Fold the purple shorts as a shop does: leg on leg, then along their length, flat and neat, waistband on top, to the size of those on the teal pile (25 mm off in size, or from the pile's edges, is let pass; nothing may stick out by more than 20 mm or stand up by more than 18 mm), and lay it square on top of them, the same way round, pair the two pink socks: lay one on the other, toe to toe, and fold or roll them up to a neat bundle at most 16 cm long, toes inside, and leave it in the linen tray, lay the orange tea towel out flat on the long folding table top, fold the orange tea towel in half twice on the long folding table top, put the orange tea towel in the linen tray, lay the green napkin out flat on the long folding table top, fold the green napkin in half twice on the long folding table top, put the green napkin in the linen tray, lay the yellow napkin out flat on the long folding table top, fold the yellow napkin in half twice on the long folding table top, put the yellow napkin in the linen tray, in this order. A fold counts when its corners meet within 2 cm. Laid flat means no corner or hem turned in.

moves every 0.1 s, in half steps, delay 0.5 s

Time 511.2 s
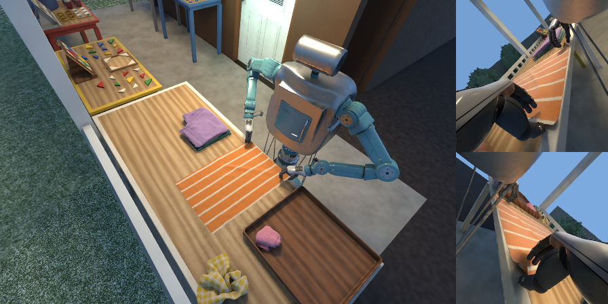C550 R542786513497596474488473404033t515522624i521571625m504571625e552710611 L593786440473596504595527485033t515477624i521429625m504430625e691718408

R504480515510492500500 L517478500497500490500
R503474512511492498500 L516472502497500488500
R502472504511492498500 L509472504498500489500
R504472495510490500500 L504472508500500490500
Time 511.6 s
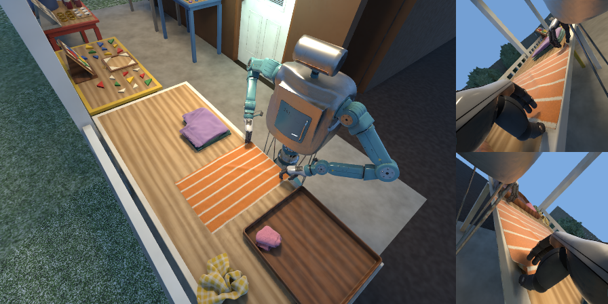C550 R542786513497596474488473404032t515523624i521570625m504571625e552710611 L593786440474596505595527485033t515477624i521429625m504430625e690718408

R504474488510490500500 L500472510499502492500
R503482490 L500482507499502494500
L498494503500500497500
L500500500
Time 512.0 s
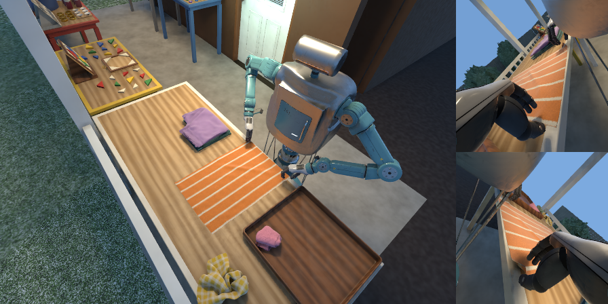C550 R543782515498598480492480402032t515523624i521570625m504571625e546705612 L596781440480598503597520485033t515477624i521429625m504430625e691714405

hold
L500500500
R500506500500502500500
R501514498500506500500
